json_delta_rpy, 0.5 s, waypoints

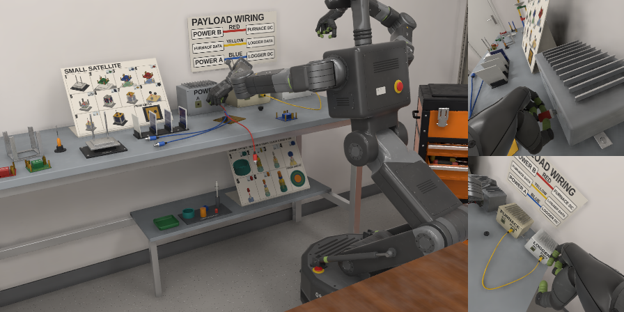R 449 -234 1113, 0 1 -100, 100 0 0, 19, tips 16 23 107, 17 70 107, 6 43 74, -10 40 66, -21 39 59. L 719 209 837, 38 -9 -92, -16 -99 3, 3, tips 17 -34 105, 18 -59 107, 6 -45 63, -10 -43 56, -22 -42 51. Base. Camera -1069 1425 1341, 76 -56 -33, -60 -80 -4

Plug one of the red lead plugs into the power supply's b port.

{"right": {"position": {"x": 0.1, "y": -0.2, "z": -0.1}, "thumb": {"thumb_x": 0.0, "thumb_y": 0.1, "thumb_z": 0.0}, "index": {"index_x": 0.0, "index_y": -0.1, "index_z": -0.1}, "middle": {"middle_x": 0.0, "middle_y": 0.0, "middle_z": 0.1}, "ring": {"ring_x": -0.1, "ring_y": -0.1, "ring_z": -0.3}, "little": {"little_x": -0.5, "little_y": 0.7, "little_z": -0.5}}, "left": {"position": {"x": 6.8, "y": -3.9, "z": -0.3}, "rotation": {"roll": 0.0, "pitch": 0.0, "yaw": -0.2}, "grip": 0.00, "thumb": {"thumb_x": 2.2, "thumb_y": -14.9, "thumb_z": -7.9}, "index": {"index_x": 3.9, "index_y": 17.0, "index_z": -10.4}, "middle": {"middle_x": 0.0, "middle_y": 0.5, "middle_z": 0.4}, "ring": {"ring_x": -0.2, "ring_y": 0.6, "ring_z": -0.2}, "little": {"little_x": 0.4, "little_y": 0.0, "little_z": -0.1}}}
